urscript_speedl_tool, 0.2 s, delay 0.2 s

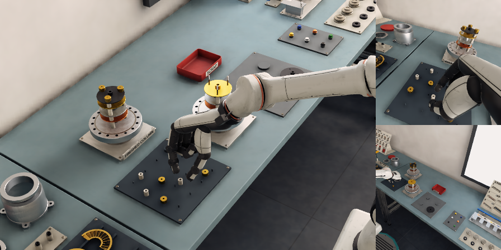R -67 1034 1016, -25 91 -34, -81 0 59, 11, tips 22 42 176, 22 87 177, 9 62 106, -15 57 94, -30 55 84. Base. Camera 1079, -3 66 75, 100 5 0

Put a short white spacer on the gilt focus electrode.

speedl(in_tool([-0.016, 0.009, 0.051, 0.00, 0.00, 0.00]), a=5)
rq_move(236)
set_thumb([0.000, 0.007, 0.002])
set_index([0.000, 0.000, 0.000])
set_middle([0.000, 0.000, 0.000])
set_ring([0.000, 0.000, 0.000])
set_little([0.000, 0.000, 0.000])
set_base([0.000, 0.000, 0.00])
